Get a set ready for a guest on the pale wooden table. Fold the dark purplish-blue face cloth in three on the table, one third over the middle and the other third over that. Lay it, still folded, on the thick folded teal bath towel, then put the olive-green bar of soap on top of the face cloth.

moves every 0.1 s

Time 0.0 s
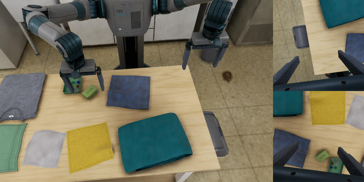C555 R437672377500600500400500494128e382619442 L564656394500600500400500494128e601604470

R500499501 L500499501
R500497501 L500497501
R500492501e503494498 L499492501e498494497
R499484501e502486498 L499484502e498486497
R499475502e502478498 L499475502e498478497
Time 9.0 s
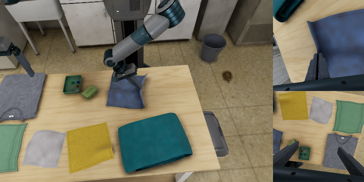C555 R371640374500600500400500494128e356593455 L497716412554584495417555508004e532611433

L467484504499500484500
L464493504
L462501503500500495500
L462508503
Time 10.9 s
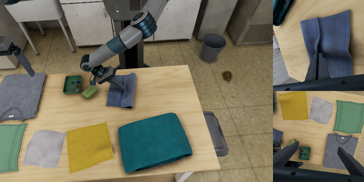C555 R372640374500600500400500494128e356593455 L475723414564577494424564507004e504630438

L500498501500500500514
L498495501500500501522
L492488502500500505500
L487483502500500510505
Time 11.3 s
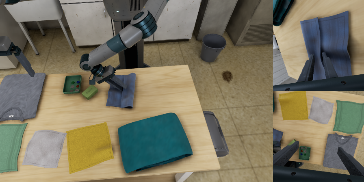C555 R372640374500600500400500494128e356593455 L473721414562578494422562508031e504629438

L482483503501500516500
L478488503501500520505
L476491504502499522500
L475492504502499523505
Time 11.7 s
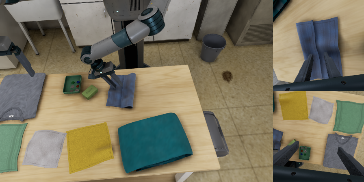C555 R372640374500600500400500494128e356593455 L465717415543590496410543508041e512623436

L475492504502500523500
L475491504501500523505
L475491504501500523500
L476491503501499522500
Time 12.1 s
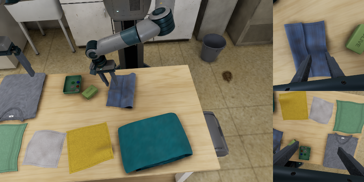C555 R372640374500600500400500494128e356593455 L457714417517598498402517509046e524622433

L483493503501500516500
hold
hold
L500499501
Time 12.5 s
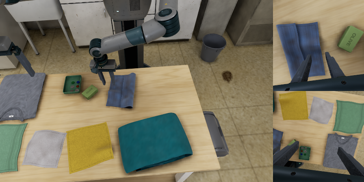C555 R372640374500600500400500494128e356593455 L453713417507600499401507509046e530623432

hold
L501502501
L502515502500499500500
L503530502
